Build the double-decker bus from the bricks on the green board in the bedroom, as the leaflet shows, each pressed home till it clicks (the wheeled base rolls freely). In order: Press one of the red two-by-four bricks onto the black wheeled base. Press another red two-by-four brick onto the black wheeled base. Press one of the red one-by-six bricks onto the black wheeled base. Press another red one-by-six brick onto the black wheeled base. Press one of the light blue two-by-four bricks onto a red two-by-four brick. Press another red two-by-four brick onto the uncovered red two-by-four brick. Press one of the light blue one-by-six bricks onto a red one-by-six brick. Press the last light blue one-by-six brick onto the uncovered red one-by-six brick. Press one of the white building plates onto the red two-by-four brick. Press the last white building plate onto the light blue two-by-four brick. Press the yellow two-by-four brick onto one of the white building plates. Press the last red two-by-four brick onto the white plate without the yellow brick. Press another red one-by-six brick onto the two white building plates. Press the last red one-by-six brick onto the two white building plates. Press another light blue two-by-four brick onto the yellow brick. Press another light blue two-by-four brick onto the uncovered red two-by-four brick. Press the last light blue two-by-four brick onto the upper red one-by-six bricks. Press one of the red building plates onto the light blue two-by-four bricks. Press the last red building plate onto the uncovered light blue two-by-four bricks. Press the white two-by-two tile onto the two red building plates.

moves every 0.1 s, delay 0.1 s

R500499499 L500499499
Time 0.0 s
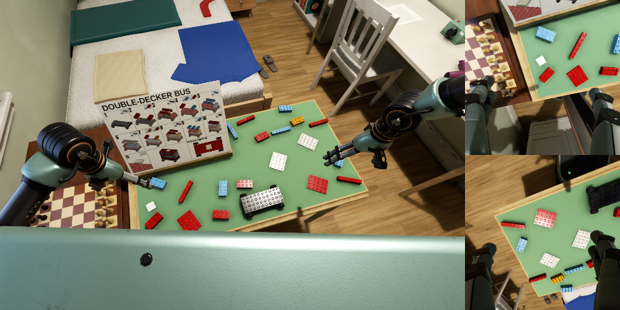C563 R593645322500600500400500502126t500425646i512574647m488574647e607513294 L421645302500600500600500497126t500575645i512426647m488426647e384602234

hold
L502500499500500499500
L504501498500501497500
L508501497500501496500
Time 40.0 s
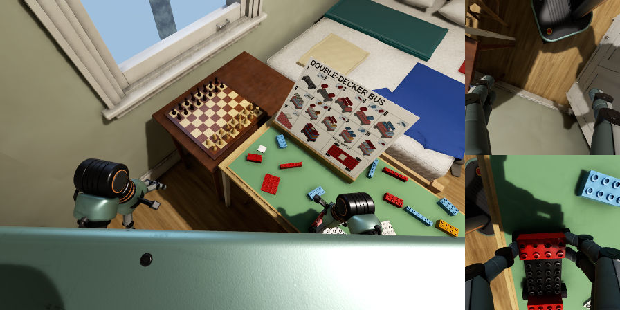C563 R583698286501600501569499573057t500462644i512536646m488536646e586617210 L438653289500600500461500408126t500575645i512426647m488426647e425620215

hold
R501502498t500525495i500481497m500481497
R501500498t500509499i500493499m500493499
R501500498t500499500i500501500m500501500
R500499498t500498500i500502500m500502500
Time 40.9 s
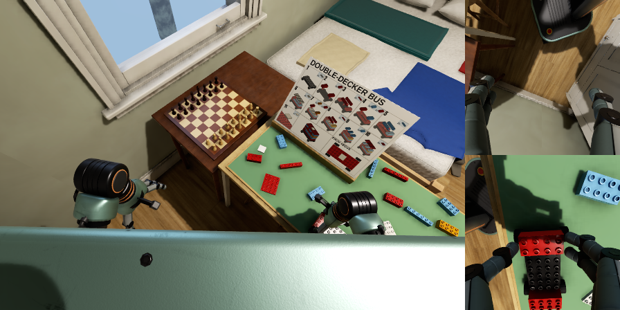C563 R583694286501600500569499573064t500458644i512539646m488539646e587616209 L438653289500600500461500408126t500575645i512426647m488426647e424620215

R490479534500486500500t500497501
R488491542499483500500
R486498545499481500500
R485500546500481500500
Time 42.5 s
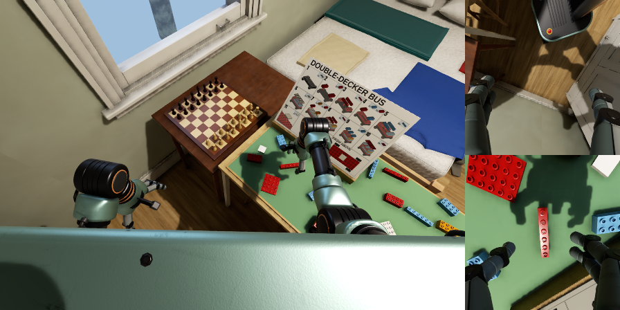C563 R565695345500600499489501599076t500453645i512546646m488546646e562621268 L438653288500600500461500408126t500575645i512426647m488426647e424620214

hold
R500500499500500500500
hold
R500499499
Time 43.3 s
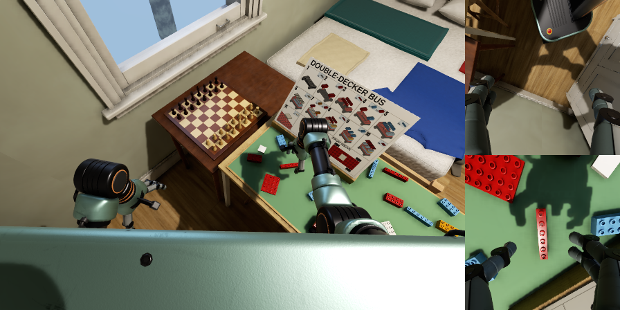C563 R564696346500600500488500599068t500456646i512542646m488542646e562621268 L438653288500600500461500408126t500575645i512426647m488426647e424620214

R500505499500499500500t500511500i500489500m500489500
R500505499t500508499i500494500m500494500
R500506500t500502500i500498500m500498500
R500510500t500506499i500496499m500496499
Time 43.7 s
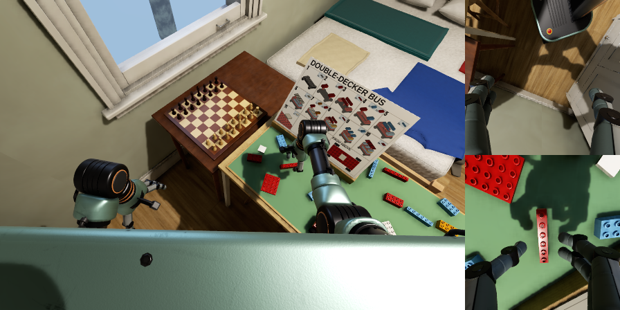C563 R564699346500600500487500599040t500471645i512528646m488528646e562620269 L438653288500600500461500408126t500575645i512426647m488426647e424620214

R500514499t500515496i500488497m500488497
R500513499t500503500i500497500m500498500
R500509499t500509498i500492499m500492499
R500504499t500492502i500505502m500505502
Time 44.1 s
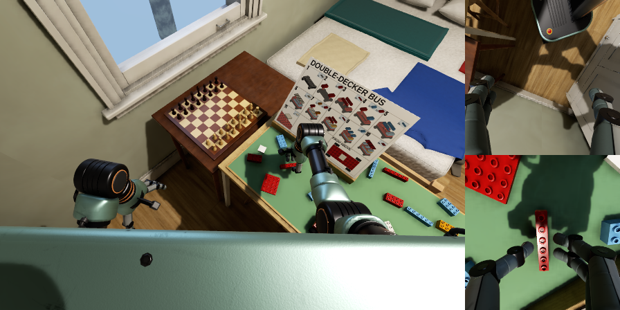C563 R564703346500600499487501599024t500480643i512521645m488521645e562620271 L438653288500600500461500408126t500575645i512426647m488426647e424620214

hold
Rm500505501
Rt500497501
Rt500503501i500495500m500496500
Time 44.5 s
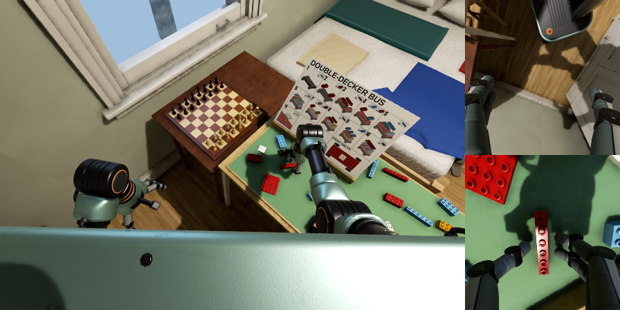C563 R564705346500600500487500599034t500474645i512525647m488525647e562619271 L438653288500600500461500408126t500575645i512426647m488426647e424620214

Rt500504500m500495500
Rt500505500
Rt500505500i500495500m500495500
Rt500505500i500495500m500495500
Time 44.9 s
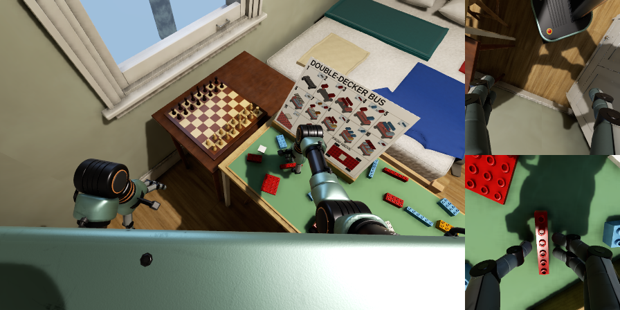C563 R564705346500600500487500599025t500478645i512520647m488521647e562619271 L438653288500600500461500408126t500575645i512426647m488426647e424620214

Rt500505500i500495500m500495500
Rt500505500i500495500m500495500
Rt500505500i500495500m500495500
Rt500505500i500495500m500495500
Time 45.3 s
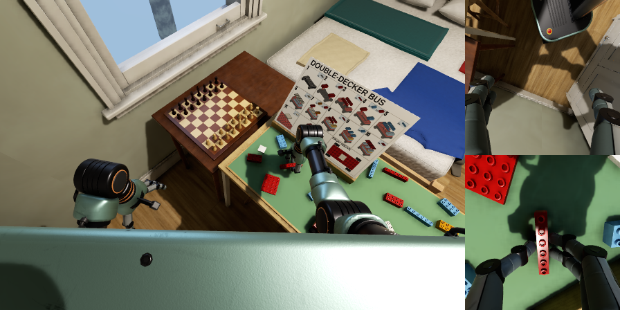C563 R564705346500600500487500599015t500483646i512515647m488516647e562619271 L438653288500600500461500408126t500575645i512426647m488426647e424620214

Rt500501500i500497500m500495500
Rt500506497i500495498m500496498
R500500499t500518491i500487494m500487494
Rt500528485i500479490m500480490
Rt500529483i500477488m500478489
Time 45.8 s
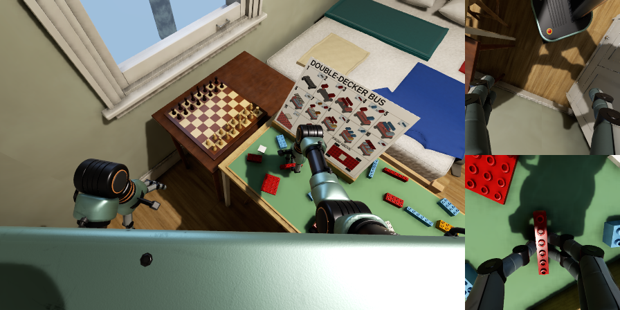C563 R564705346500600500487500599011t500485645i512513647m488513646e562619271 L438653288500600500461500408126t500575645i512426647m488426647e424620214

Rt500528484i500477489
hold
Rt500527485m500478489
hold
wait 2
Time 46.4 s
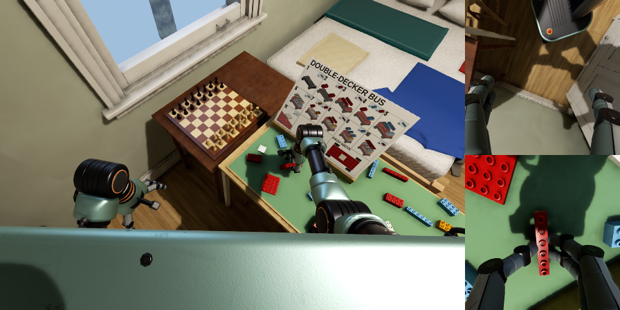C563 R564705346500600500487500599009t500487644i512513646m488513646e562619271 L438653288500600500461500408126t500575645i512426647m488426647e424620214

R500498499
R501490499
R501480496500501500500
R505470486501504500500
R508465474500508500500
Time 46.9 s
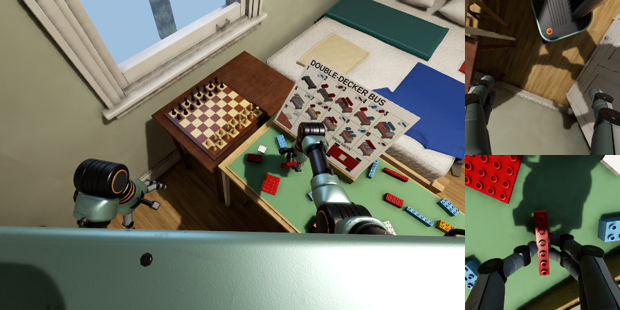C563 R565700345500600500488500599009t500487644i512513646m488513646e562620269 L438653288500600500461500408126t500575645i512426647m488426647e424620214

R513467462500512500500
R514474456500515500500
R516483451500516499500
R516487451500517500500
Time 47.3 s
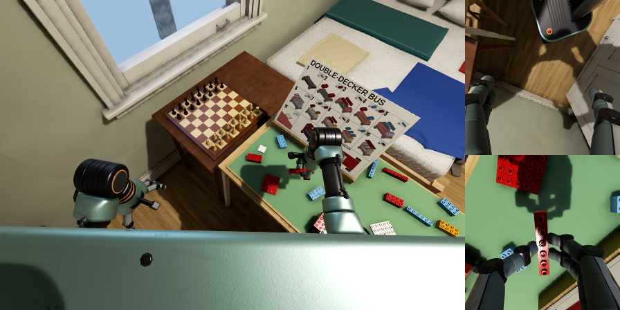C563 R570687328501600501508499600009t500487644i512513646m488513646e567626248 L438653288500600500461500408126t500575645i512426647m488426647e424620214

R517491449500517500500
R517494451501516500500
R517496449501516499500
R517497449500517500500
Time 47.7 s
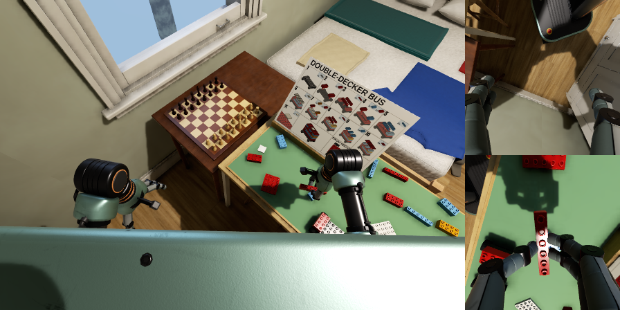C563 R576684310501600502528498596009t500487644i512513646m488513646e575625232 L438653289500600500461500408126t500575645i512426647m488426647e424620215

R517498449500517500500
R517500450501517500500
R516502451501516500500
R516503452500516500500
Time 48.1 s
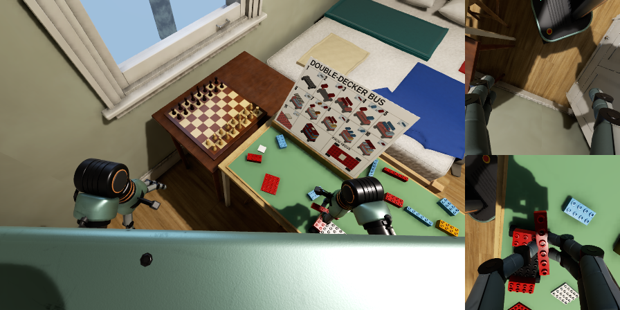C563 R584684287503600503553496585009t500487644i512513646m488513646e593613208 L438653289500600500461500408126t500575645i512426647m488426647e424620215

R514505457501515500500
R512507462501513500500
R508508474500508500500
R505508484500505500500
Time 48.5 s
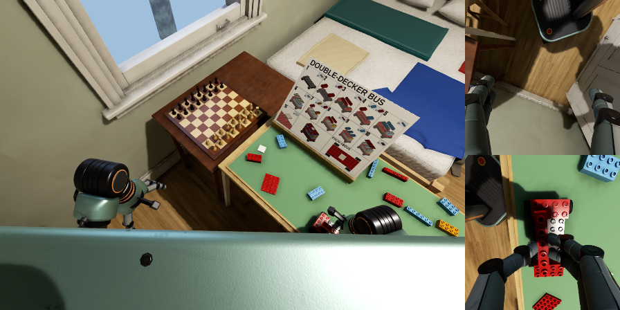C563 R589687273503600503566495575009t500487644i512513646m488513646e603602200 L438653289500600500461500408126t500575645i512426647m488426647e424620215

R502505493
hold
hold
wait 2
R499500501
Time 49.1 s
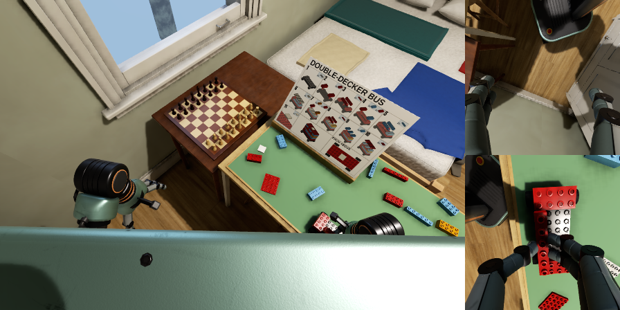C563 R590688270503600503569495573009t500487644i512513646m488513646e604599197 L438653289500600500461500408126t500575645i512426647m488426647e424620215

hold
hold
Rt500526486i500476488m500477489
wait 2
R500503498502501502500
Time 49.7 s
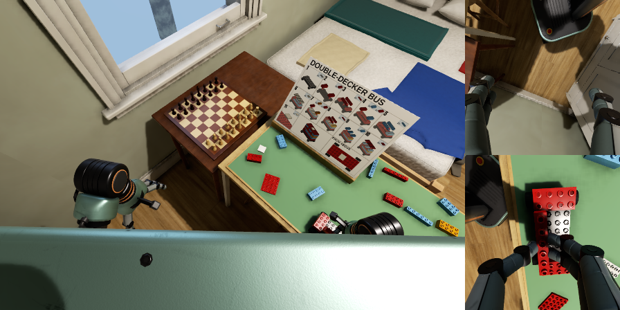C563 R590689271503600503569495573009t500487644i512513646m488513646e604600197 L438653289500600500461500408126t500575645i512426647m488426647e424620215

R500505497504501504500
R501506498
R501505499502500501500
R499504500
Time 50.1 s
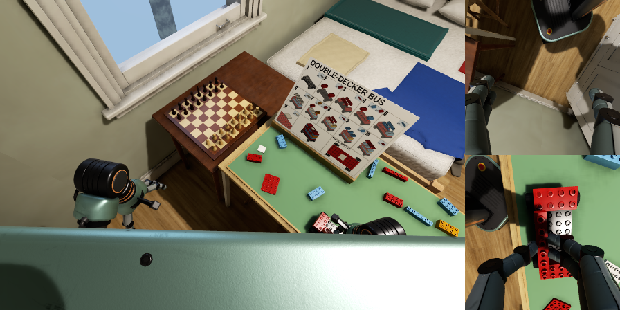C563 R590691270500600507569495572009t500487644i512513646m488513646e605598197 L438653289500600500461500408126t500575645i512426647m488426647e424620215

R499503500
R501502499
R502501498
R502502498499500499500
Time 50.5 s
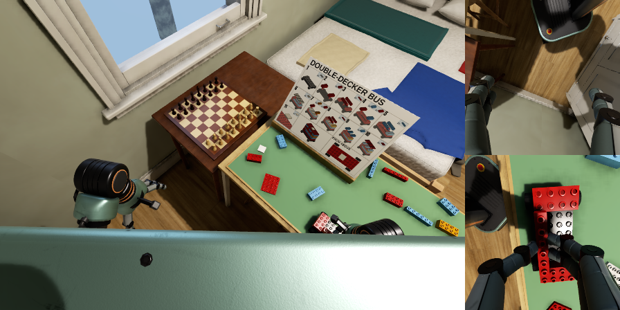C563 R590692270500600508569495572009t500487644i512513646m488513646e605598196 L438653289500600500461500408126t500575645i512426647m488426647e424620215

R501503499498500498500
R500505499497500497500
R499505500497500497500
R499504500
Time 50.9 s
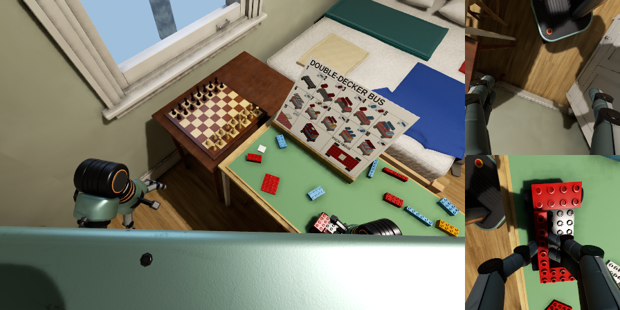C563 R590694270502600505569495572009t500487644i512513646m488513646e602600197 L437653289500600500461500408126t500575645i512426647m488426647e424620215

R499502500
hold
hold
hold
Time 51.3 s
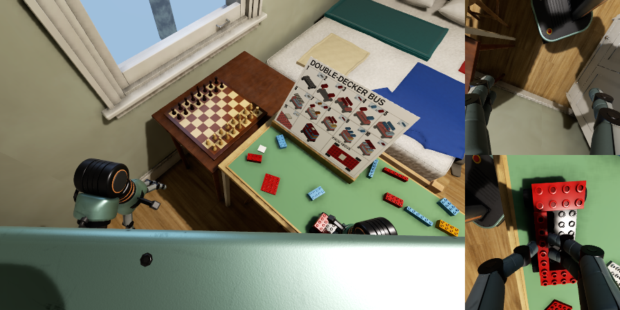C563 R590695270503600503569495572009t500487644i512513646m488513646e599602197 L438653289500600500461500408126t500575645i512426647m488426647e424620215

R500500500
R500501500
R500502500
R500502500
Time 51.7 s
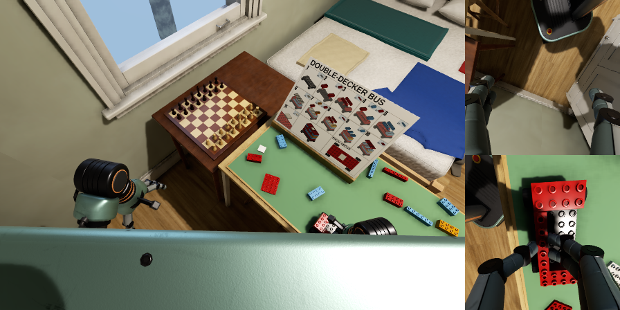C563 R590695270503600503569495572009t500487644i512513646m488513646e599603197 L438653289500600500461500408126t500575645i512426647m488426647e424620215

R500503500
R499504500500500499500
R499506500
R500508499
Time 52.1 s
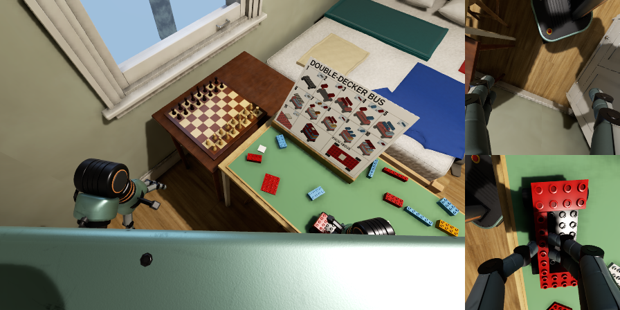C563 R590696270504600504569495572009t500487644i512513646m488513646e598603197 L438653289500600500461500408126t500575645i512426647m488426647e424620215

R501509498
R502509499
R502509498
R502509498t500527485i500478490m500478490
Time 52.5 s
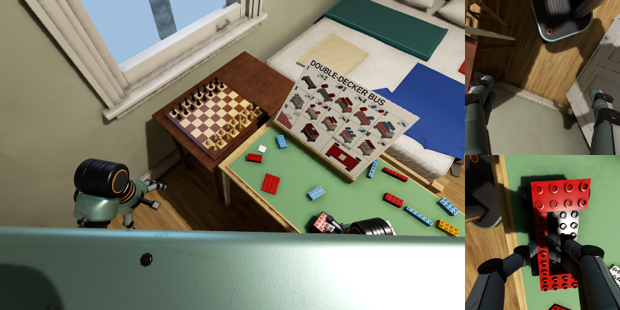C562 R591697271504600504569494572009t500487644i512513646m488513646e597605198 L438653289500600500461500408126t500575645i512426647m488426647e425620215

hold
hold
R502507498
R502504498
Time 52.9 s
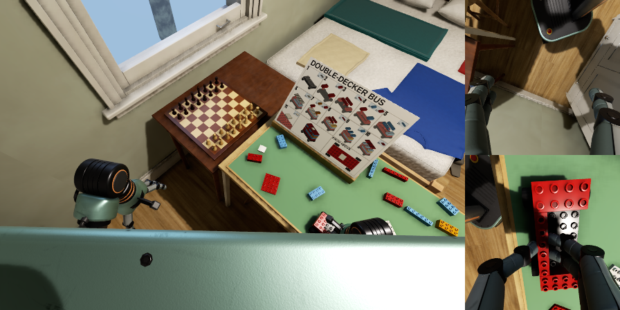C562 R591697270504600504569494572009t500487644i512513646m488513646e597604198 L438653289500600500461500408126t500575645i512426647m488426647e425620215

hold
hold
hold
hold
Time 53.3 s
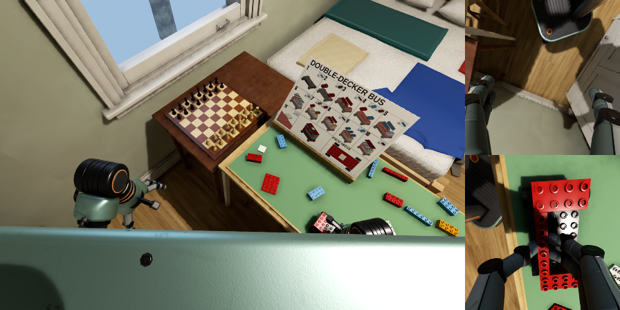C563 R590697270504600504569494572009t500487644i512513646m488513646e597604197 L438653289500600500461500408126t500575645i512426647m488426647e425620215

R502502499t500521490i500482493m500483493
R502500499t500507497i500494498m500494498
R501500499t500499500i500501500m500501500
R500499499t500498500i500502500m500502500
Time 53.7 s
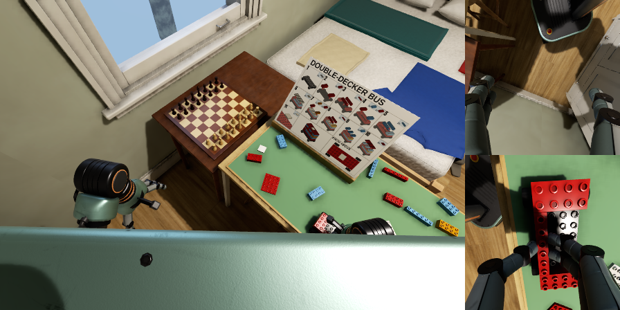C563 R590697270504600504569495572011t500485645i512514647m488514646e597604197 L438653289500600500461500408126t500575645i512426647m488426647e424620215

R500491499t500498500i500503500m500503500
R502482501t500497500i500504500m500504500
R512474506500501501500
R525472513500503501500t500497500i500503500m500503500
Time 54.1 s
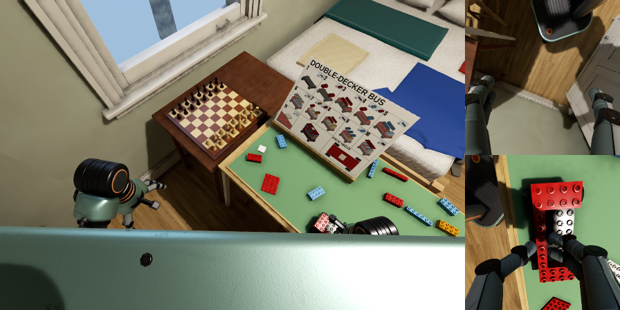C563 R591692270504600503569495572017t500483645i512517647m488517646e601602197 L438653289500600500461500408126t500575645i512426647m488426647e424620215

R539478518500504501500i500502500m500502500
R548487520499505501500t500498501i500502500
R554493519499505501500
R555494517500505501500
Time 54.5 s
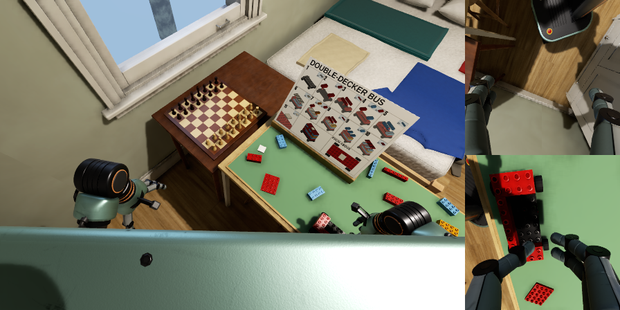C563 R607685277503600502573496568022t500480645i512519647m488519646e622587208 L437653289500600500461500408126t500575645i512426647m488426647e424620215

R555495513500506501500t500499500
R557495511500506500500
R557496508500506500500
R557497505500505500500
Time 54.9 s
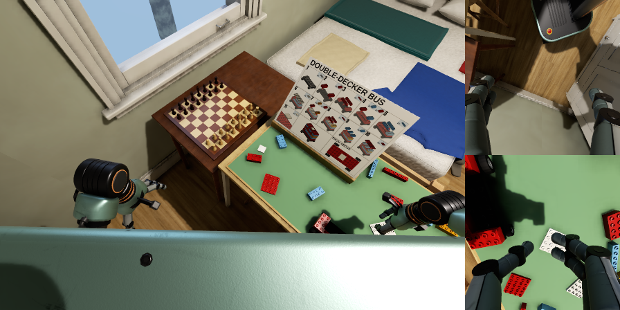C563 R631683282502600502579497562023t500479645i512520647m488520646e634572222 L438653289500600500461500408126t500575645i512426647m488426647e424620215

R557498502499505501500
R557499500499505501500
R556499497500506500500
R556500494500506500500
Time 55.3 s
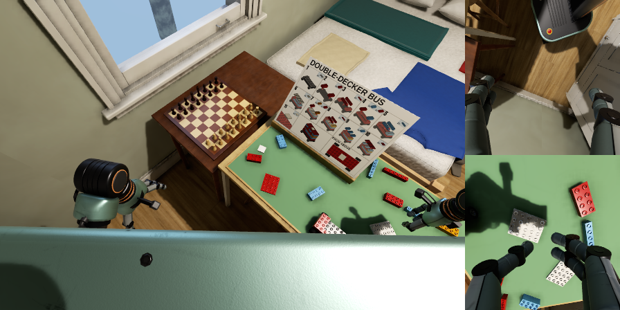C563 R658683283500600501584499555024t500479645i512520647m488520646e635572226 L437653289500600500461500408126t500575645i512426647m488426647e424620215

R550501492499505500500
R542502491499504500500
R530502492
R518503494500501499500
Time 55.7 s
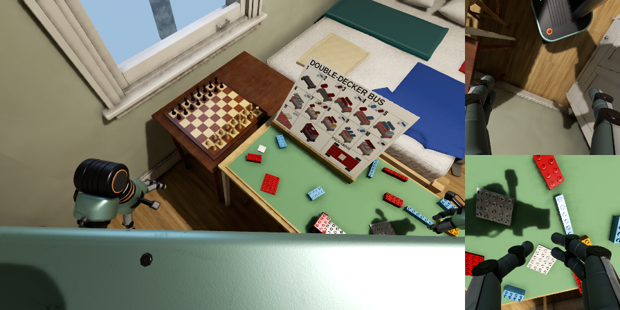C563 R674683280499600500587501550024t500479645i512520647m488520646e632580229 L437653289500600500461500408126t500575645i512426647m488426647e424620215

R507502496
hold
hold
hold
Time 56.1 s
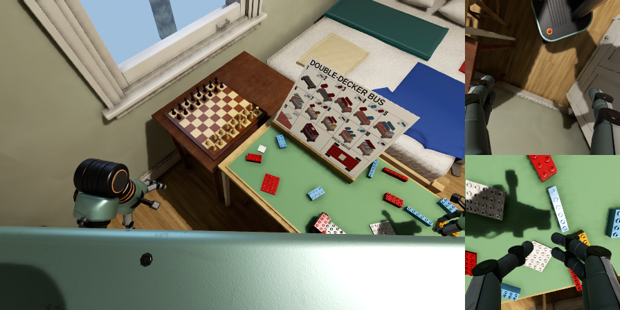C563 R677684279500600500587500549024t500479645i512520647m488520646e631583231 L437653289500600500461500408126t500575645i512426647m488426647e424620215

R500499500
hold
R499501500 L499502500
R498508499e500509499 L499509499e500509500
R499516499e500517499 L499517499e500518500
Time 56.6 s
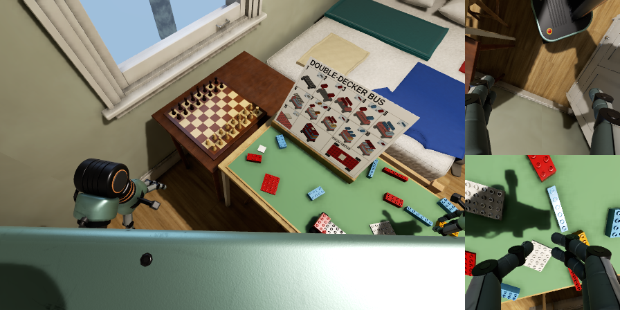C563 R678685279500600500587500549024t500479645i512520647m488520646e630583231 L437653289500600500461500408126t500575645i512426647m488426647e424620215

R499522499e500524500 L499523499e500524500
R500521500e500523500 L499522500e501523500
R499518500e501519499 L499519500e500521501
R499509500e501510499 L499510499e499513501
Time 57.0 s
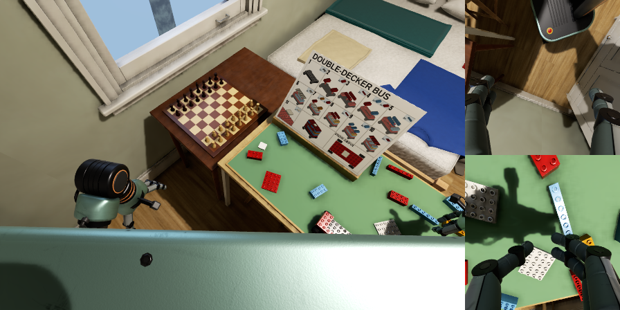C563 R677685279500600500587500549024t500479645i512520647m488520646e630584231 L437654289500600500461500408126t500575645i512426647m488426647e424621215

hold
hold
hold
R499499499
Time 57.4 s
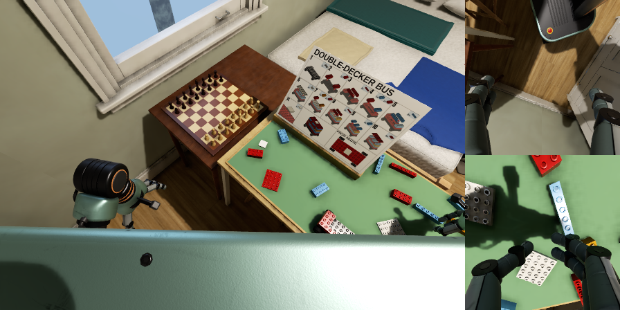C563 R677684279500600500587500549024t500479645i512520647m488520646e631583231 L437653288500600500461500408126t500575645i512426647m488426647e424620215

L499500500
B498497506
B492490518
B486481534
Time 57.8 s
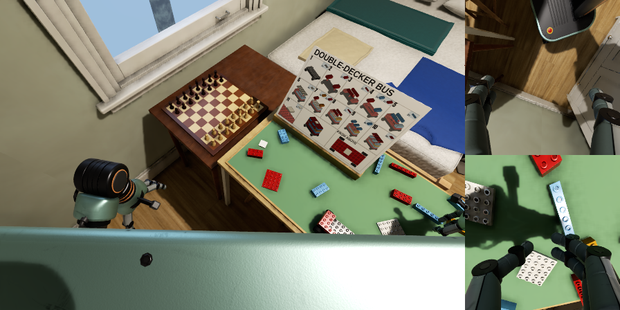C563 R678684279500600500587500549024t500479645i512520647m488520646e632583231 L438653288500600500461500408126t500575645i512426647m488426647e425620213

B480473548
B475466561
B472461569
B470458575
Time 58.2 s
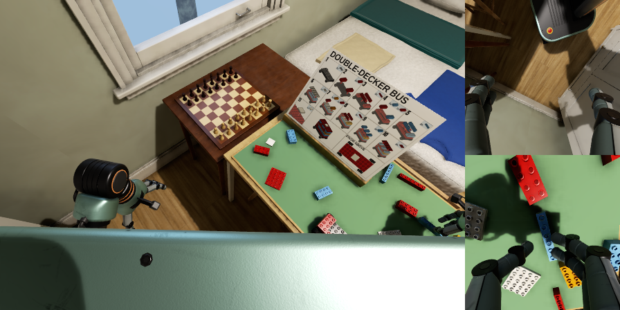C563 R678684279500600500587500549024t500479645i512520647m488520646e633583233 L438653288500600500461500408126t500575645i512426647m488426647e427620211

B470457576
B471459573
B473461570
B476466561
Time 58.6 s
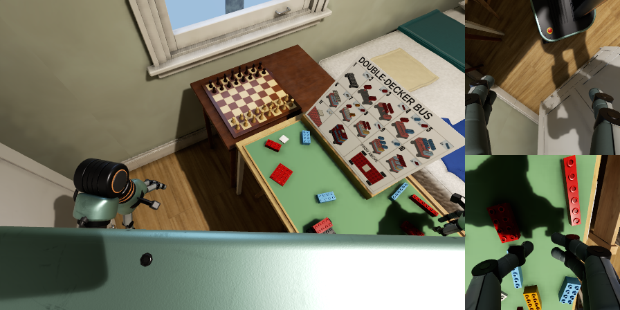C563 R677684279500600500587500549024t500479645i512520647m488520646e631583232 L437653289500600500461500408126t500575645i512426647m488426647e424620215

B481474547
B486481535
B493490519
hold
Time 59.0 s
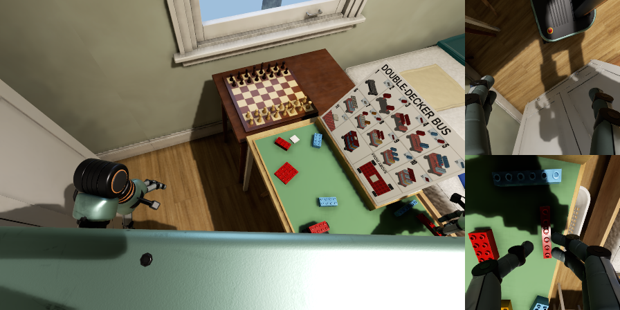C562 R677685280500600500587500549024t500479645i512520647m488520646e630583232 L437653289500600500461500408126t500575645i512426647m488426647e422620215

hold
hold
hold
hold
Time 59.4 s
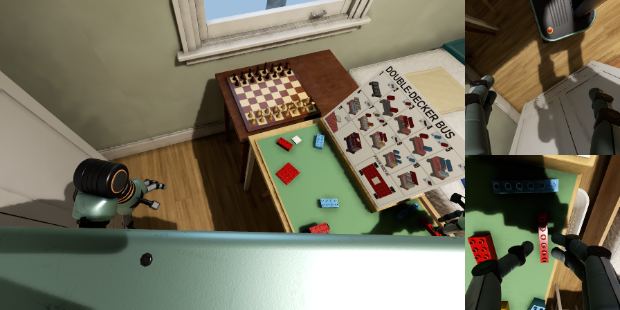C563 R678684279500600500587500549024t500479645i512520647m488520646e631582231 L437653288500600500461500408126t500575645i512426647m488426647e424620214

hold
hold
hold
hold
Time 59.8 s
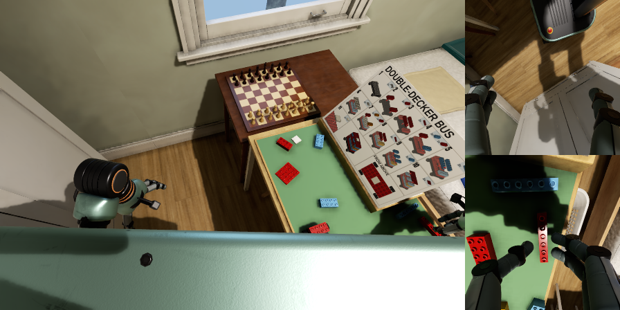C563 R677684279500600500587500549024t500479645i512520647m488520646e630583231 L437653289500600500461500408126t500575645i512426647m488426647e423620215

hold
R501506497
R503514495
R502518496
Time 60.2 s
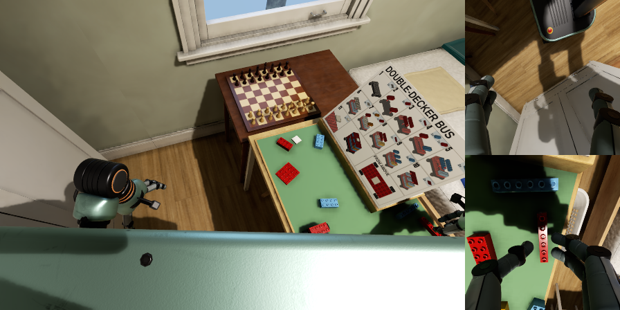C563 R678685279500600500587500549024t500479645i512520647m488520646e630584231 L437653289500600500461500408126t500575645i512426647m488426647e424620215

R500516498
R499513499
R499509499
R499504500
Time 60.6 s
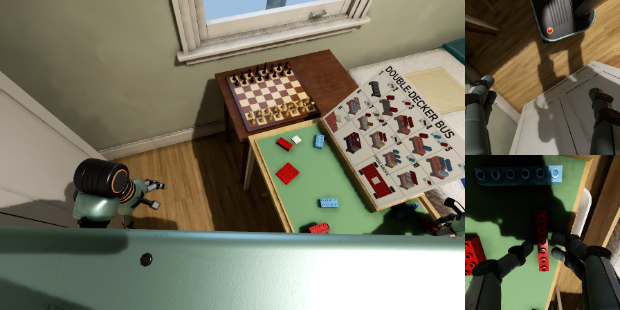C563 R678692278499600500587500549024t500479645i512520647m488520646e626591236 L437653289500600500461500408126t500575645i512426647m488426647e424620215

hold
hold
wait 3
R499498498
hold
